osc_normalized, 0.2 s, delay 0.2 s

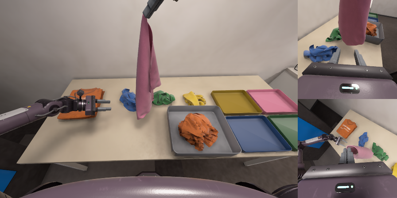R 559 -11 669, 17 64 -75, 75 -58 -32, 1. L 515 235 234, 30 -86 -42, -95 -33 -1, 44. Base. Head 0 50. Camera 132 -14 753, 64 1 -77, 0 -100 -1

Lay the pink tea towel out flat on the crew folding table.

[0.001, 0.001, 0.027, 0.008, -0.005, -0.001, 1.00, 0.001, -0.046, -0.029, -0.023, -0.017, 0.039, 0.19, 0.000, 0.000, 0.000, 0.000, 0.000]
